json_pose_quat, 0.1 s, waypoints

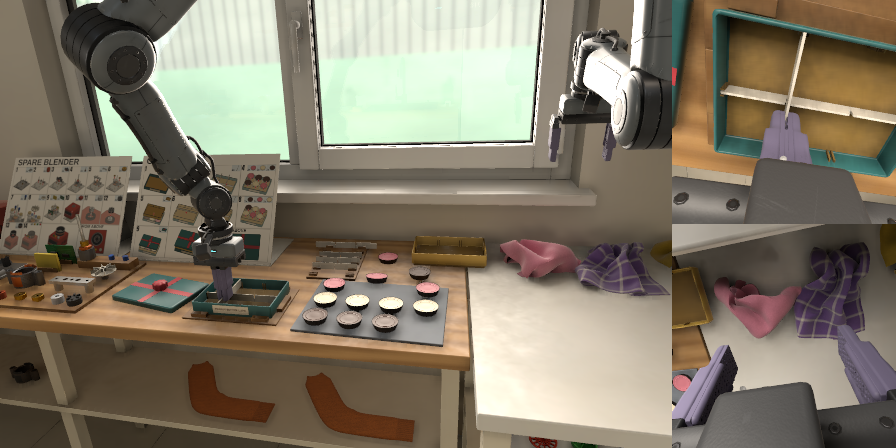R 361 -262 274, 17 0 -98, 0 -100 0, 94. L 102 465 36, -1 0 -100, 0 -100 0, 1. Base. Camera -700 4 488, 91 24 -33, 23 -97 -6
{"right": {"position": [0.361, -0.262, 0.274], "rotation": [0.002, 0.996, 0.002, 0.088], "gripper": 0.094}, "left": {"position": [0.102, 0.465, 0.036], "rotation": [0.002, -1.000, -0.002, 0.004], "gripper": 0.001}, "base": [0.000, 0.000, 0.000]}

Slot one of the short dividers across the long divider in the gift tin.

{"left": {"position": [0.102, 0.465, 0.028], "rotation": [0.002, -1.000, -0.003, 0.003], "gripper": 0.000}}
